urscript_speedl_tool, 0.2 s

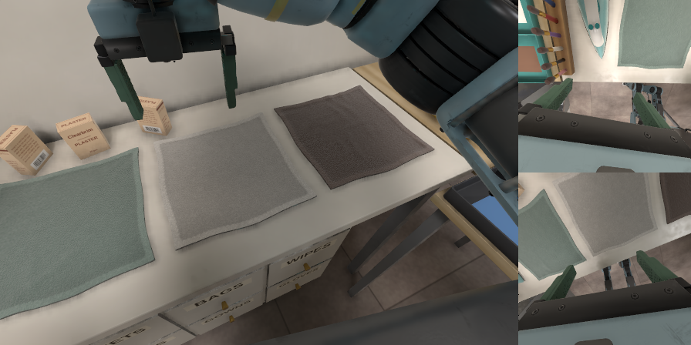R -97 199 275, 0 100 0, 98 0 20, 110. L -526 178 32, 0 100 0, 98 0 20, 110. Base. Head -12 52. Camera 1276, 0 78 62, 100 0 0

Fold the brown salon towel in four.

speedl(in_tool([0.000, 0.000, 0.000, 0.00, 0.00, 0.00]), a=5) # right
rq_move(0) # right
speedl(in_tool([0.000, 0.000, 0.000, 0.00, 0.00, 0.00]), a=5) # left
rq_move(0) # left
set_base([0.065, -0.171, 0.00])
set_head([0.00, 0.00])
